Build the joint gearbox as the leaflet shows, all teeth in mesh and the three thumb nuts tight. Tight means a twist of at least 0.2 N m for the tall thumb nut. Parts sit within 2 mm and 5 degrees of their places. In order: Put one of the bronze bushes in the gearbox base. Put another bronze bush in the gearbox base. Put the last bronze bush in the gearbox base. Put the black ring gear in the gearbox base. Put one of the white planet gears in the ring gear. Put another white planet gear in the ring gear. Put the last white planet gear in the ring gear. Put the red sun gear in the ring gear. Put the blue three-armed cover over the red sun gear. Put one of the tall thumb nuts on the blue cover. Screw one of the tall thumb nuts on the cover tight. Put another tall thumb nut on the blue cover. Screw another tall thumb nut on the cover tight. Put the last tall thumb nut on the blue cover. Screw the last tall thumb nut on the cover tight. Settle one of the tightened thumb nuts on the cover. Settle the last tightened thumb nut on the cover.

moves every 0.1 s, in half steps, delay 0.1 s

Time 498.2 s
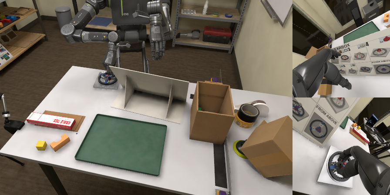C543 R450704530499600500487500401020t514528625i524563625m506563624r490541556l478542551e374652574 L514644494500600501489499599096t515512623i521394624m504394625r487393622l472396602e538650568

R501498503500374500500t500499500i500503500m500503500r500501500e426436539
R501496503501384498500t500498499e447422520
R501496503499394497500e470410499
R502496501499408497500i500501500r500499502l500499502e490406481
R500494500499418497500t501499500i500501500m500501500r500499504l500499503e505418476
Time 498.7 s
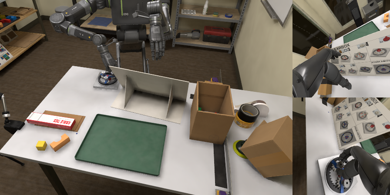C543 R450704530499600500573501431025t514526624i524566625m506566624r490542556l478542551e363634577 L514644494500600501489499599096t515512623i521394624m504394625r487393622l472396602e538650568

R498496499501426498500t501499501m500502501l501498506e513448477
R499494497500432500500i500501501r500499506l500499504
R500498500500428500500i500501500l500500503
R504498501500420500500i500501500r500500504l500500502
R503498503501414498500r499500503l501499503
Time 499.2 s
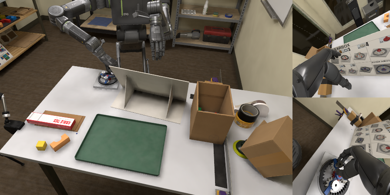C543 R450704530499600499599501485028t515525625i524568625m506568625r491540564l478540557e367630572 L514644494500600501489499599096t515512623i521394624m504394625r487393622l472396602e538650568

R505496504501400498500e555526460
R503498503500386500500r500500501e575520448
R504496501500376500500e593514440
R504498501500372500500e604510440
R502498501500372500500e608502446
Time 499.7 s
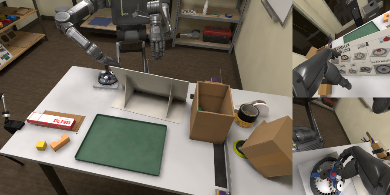C543 R450704530501600500575500566028t515525625i524569625m506568625r490540566l479539560e384635561 L514644494500600501489499599096t515512623i521394624m504394625r487393622l472396602e538650568

R501498503499372502500e609496455
R499496502499374504500e600490465
R499496502499374504500e591488472
R500498500499404504500e563490482
R500498500499450504500
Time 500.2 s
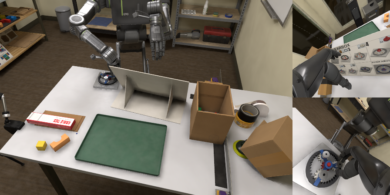C543 R451704531502600501482499598028t515525625i524569625m506568625r490540566l479539560e405633553 L514644494500600501489499599096t515512623i521394624m504394625r487393622l472396602e538650568

hold
hold
hold
R499498502500500500500
Rt500502500i500499500m501499500
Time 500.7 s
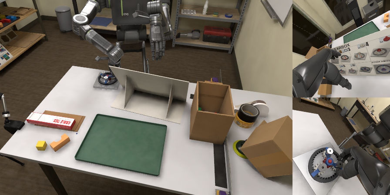C543 R451704530500600500470500595028t515525625i524568625m506568625r490540566l479539560e406632553 L514644494500600501489499599096t515512623i521394624m504394625r487393622l472396602e538650568

R499498502500502500500t500506500i500495500m501495500
R499498502500506500500m500495500
R499498502500518500500t500505500i500495500m500495500
R499498502500532500500t501504499i499499500m500499499
R499498502498556499500t501512496i499496498m500496497r500500497l500500498
R499498502498580499500t502517494i499494498m499493497
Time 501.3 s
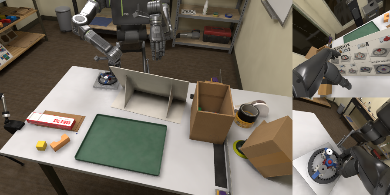C543 R451704530500600500484500599019t515530625i524564625m507563625r490540566l479539560e402634554 L514644494500600501489499599096t515512623i521394624m504394625r487393622l472396602e538650568

R499498504500600500500i499493498r500500497l501500497
R500498504500604500500t503518494i499492498m500492497r500500497
R500498504500606500500t504519494m500492497r500500497l501501497
R500498504500606500500i498491498m500491497r500500497
R500498504501608498500r500500497l500500498
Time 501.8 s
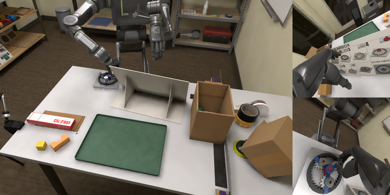C543 R450704530500600499559501581016t514532624i524563625m506562624r491540561l479540555e384637562 L514644494500600501489499599096t515512623i521394624m504394625r487393622l472396602e538650568

R501498503498606499500t504518494i498492497m500492497r500500497l500500498
R501498503498608499500t503516495i499493498m500494498l500500498
R501498503498606499500t503514496i499494498r499501498l500501498
R501498503498608499500m499495498
R501498503498606499500t503513496i499494498l500501499
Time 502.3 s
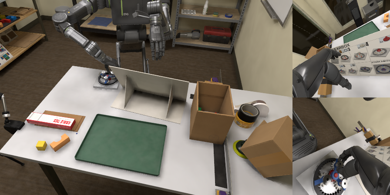C543 R450704530499600500600501507016t514531624i524563625m506562625r490541557l479540552e367636573 L514644494500600501489499599096t515512623i521394624m504394625r487393622l472396602e538650568

R501498503496602500500t502512497m500495498r500502499
R501498503496598500500l500501499
R503498503498606499500
R503498503501614496500
R504498501500614496500
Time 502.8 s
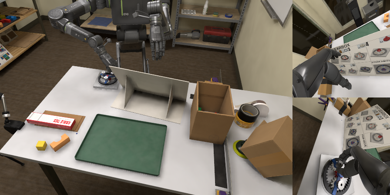C543 R449704530498600500572501430016t515532624i524563625m506562625r490542556l478542551e363637578 L514644494500600501489499599096t515512623i521394624m504394625r487393622l472396602e538650568

R504498501499612497500
R504498501498608499500
R503498499499608502500
R503498499499606502500
R502498501499598502500i499495499m500496499
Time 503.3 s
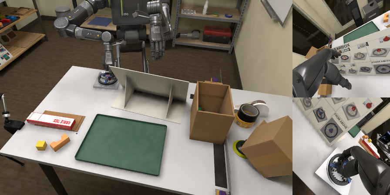C543 R449704530500600500490500400016t514531624i524563625m506562625r490542556l478542551e376650571 L514644494500600501489499599096t515512623i521394624m504394625r487393622l472396602e538650568

R502498501499564502500t503512497i499496499
R502498501501530503500
Rt503511497m500497499
Rt503510497i500497499
Rt503509498e500490496
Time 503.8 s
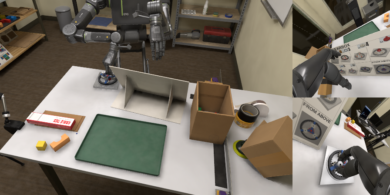C543 R450704530500600500454500411017t514531624i523563625m506562625r490542556l478542551e384654568 L514644494500600501489499599096t515512623i521394624m504394625r487393622l472396602e538650568

R502498501502490501500t501504499i500499500m500499500
R502498501502476501500t500500501i499500500m500501500
R502500501502444501500t500499500i499501500
R502500501500410500500t500499500i500502500m500502500
R499498502500384500500t500499499i500503500m500502500e411448544
